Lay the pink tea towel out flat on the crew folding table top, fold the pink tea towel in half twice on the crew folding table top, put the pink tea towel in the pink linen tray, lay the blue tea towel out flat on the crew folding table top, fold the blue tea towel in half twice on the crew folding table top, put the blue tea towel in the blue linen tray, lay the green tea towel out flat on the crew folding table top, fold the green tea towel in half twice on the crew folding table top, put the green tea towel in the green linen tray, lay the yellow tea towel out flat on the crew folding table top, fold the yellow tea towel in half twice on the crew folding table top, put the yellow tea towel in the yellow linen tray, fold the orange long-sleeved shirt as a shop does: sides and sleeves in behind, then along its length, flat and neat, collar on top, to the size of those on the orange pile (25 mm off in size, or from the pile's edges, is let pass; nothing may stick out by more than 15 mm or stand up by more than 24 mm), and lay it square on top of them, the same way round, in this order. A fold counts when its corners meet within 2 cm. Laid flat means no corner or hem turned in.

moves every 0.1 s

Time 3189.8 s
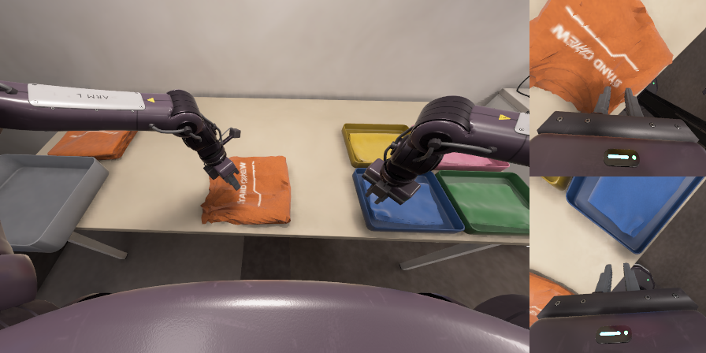C555 R581623321511599509564500423020e625531270 L476630336528596493562476426025e403530299 E500555

B495509478
B497505488
hold
hold
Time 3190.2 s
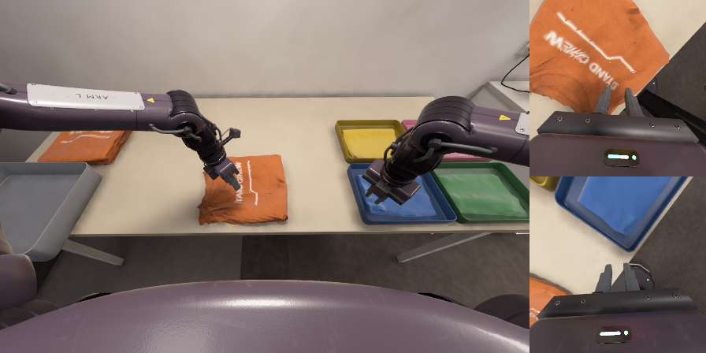C555 R581623320511599509564500423020e624531267 L476630336528596493562476426025e402530299 E500555

hold
hold
L498501498500498501504
L496503498500495502503
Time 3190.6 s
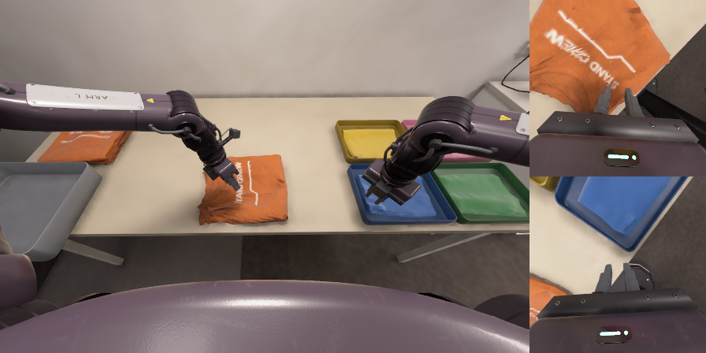C555 R581623320511599509564500423020e624531267 L475631336527596493564477427025e402530299 E500555

L492505498500491503500
L489507497499487504505
L487508496499485505500
L487509496499484505503
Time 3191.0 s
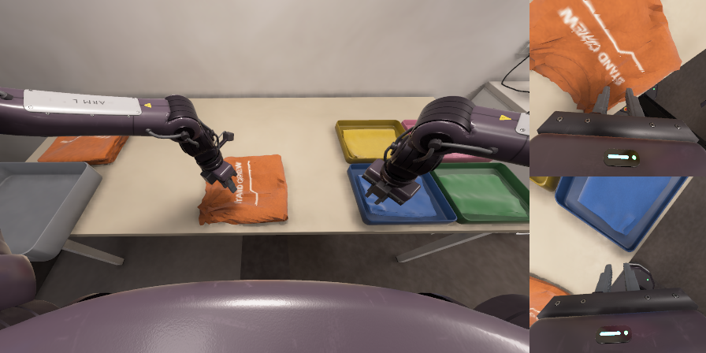C555 R580623320511599509564500423020e624531267 L471633335522597497579480442028e401532298 E500555

L487509496499484506500
L487508496499484506505
L487508496499483506500e501500501
L486508496499483506500e502500501
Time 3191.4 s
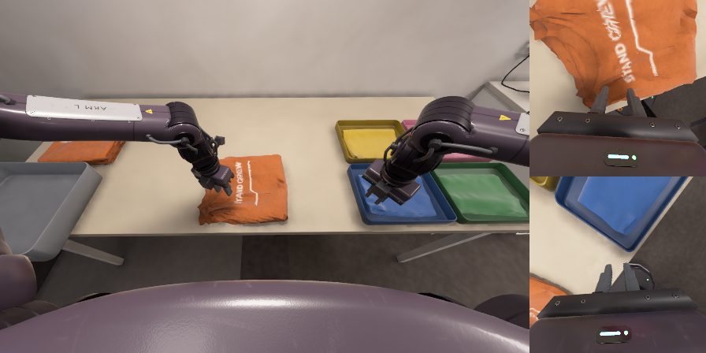C555 R580623320511599509564500423020e624531267 L465637333513599500592487464033e400533298 E500555

L486508496499484506500e502501502
L487508496499484505504
L488509495499484505500e500508502
L488510495499484506500e499513502
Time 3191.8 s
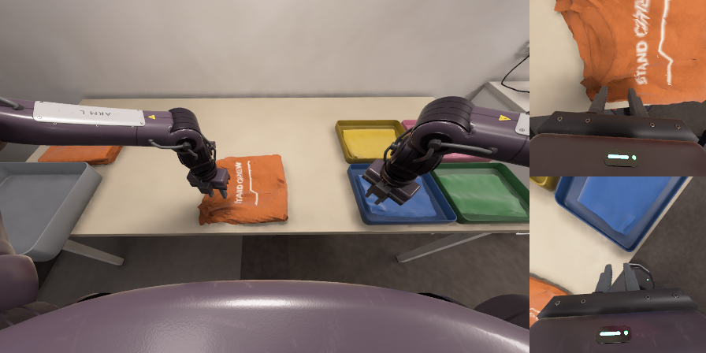C555 R580623320511599509564500423020e624531267 L461640332506600500599494485037e400535299 E500555

L490510496499487505500e500512503
L492511496499490503500e502508503
L495514497500494502500e503507503
L497517498e502513503
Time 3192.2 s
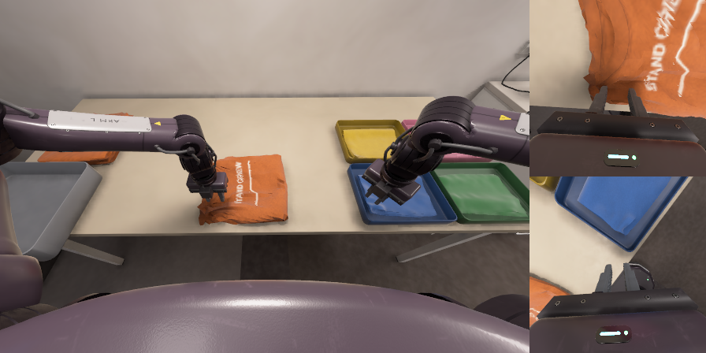C555 R581623320511599509564500423020e624531267 L458644331500600500600500501037e400539300 E500555

L499517499e500517502
L499516499e501513502
L499516498e502511502
L500515497
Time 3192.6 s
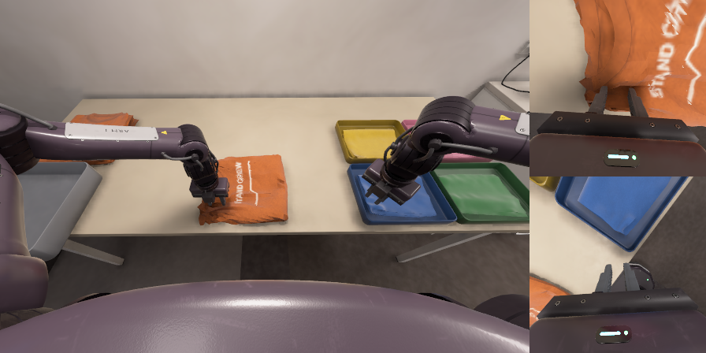C555 R580623320511599509564500423020e624531267 L458652330500600500600500501037e401545300 E500555

L500512494
L499507492e498507499
L499505489e495509496
L499503488e495508496
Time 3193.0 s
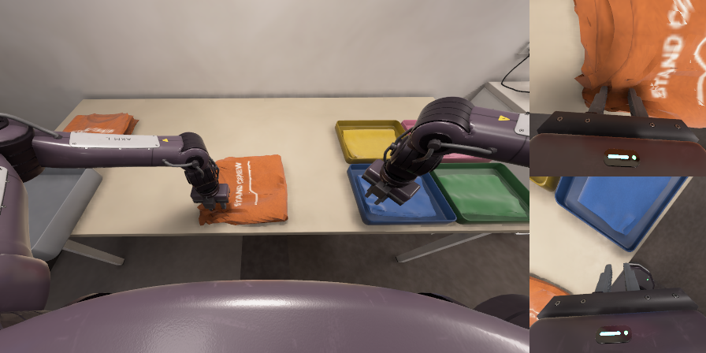C555 R580624320511599509564500423020e624532267 L458656327500600500600500501037e399550300 E500555

L499502488
L499500489
L499495491
L499490494
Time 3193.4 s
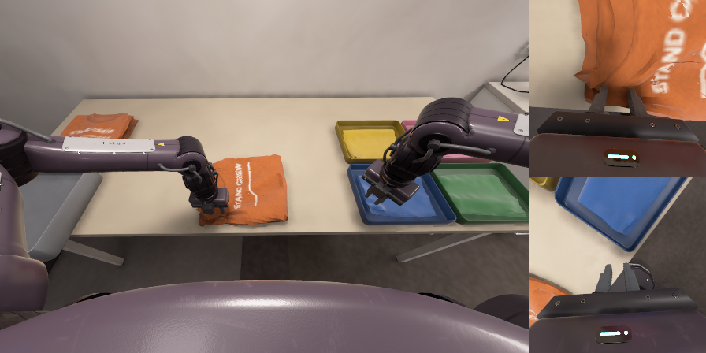C555 R580624320511599509564500423020e624531268 L458654323500600500600500501037e397550298 E500555

L499484496
L499481498
L499480499
L499483498
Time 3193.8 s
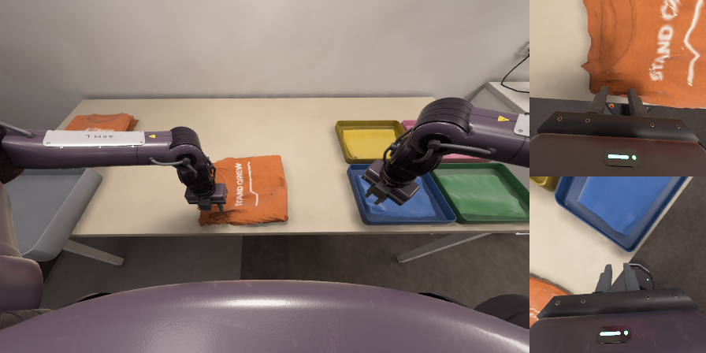C555 R580624320511599509564500423020e624531268 L457646322500600500600500501037e395547296 E500555

L499488498
L499493498
L499497499
hold
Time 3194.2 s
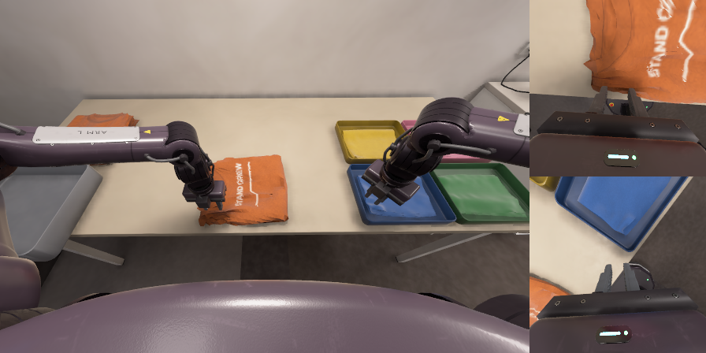C555 R580624320511599509564500423020e624531268 L457643322500600500600500501037e395545296 E500555

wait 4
L500500498
L500500497
hold
hold
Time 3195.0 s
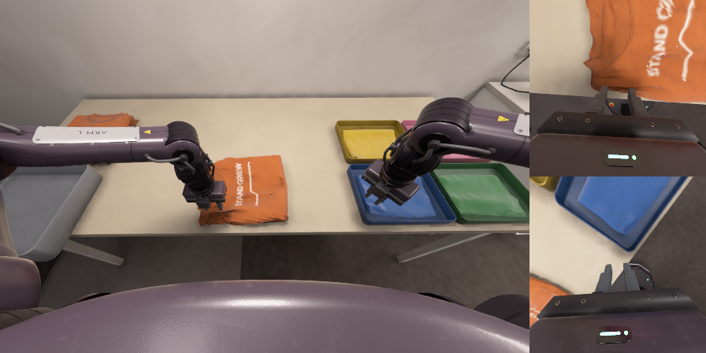C555 R580624320511599509564500423020e624531268 L458643322500600500600500501037e395545296 E500555

hold
L500508496500499500492
L500515493500499500489
L500518493500500500500e504506503
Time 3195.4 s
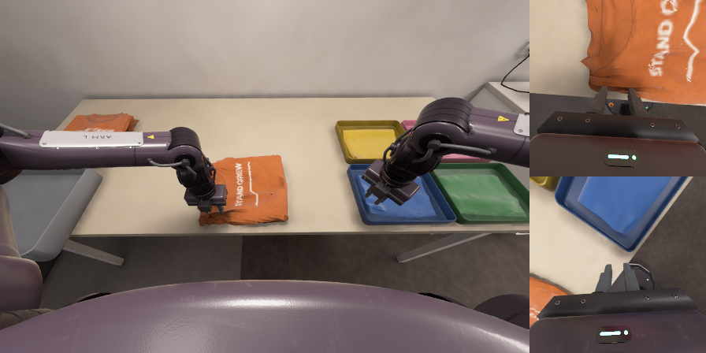C555 R580624320511599509564500423020e624531268 L458647320500600500600500501037e395547296 E500555

L500519494e504505504
L501517496
L500516498
L499517499
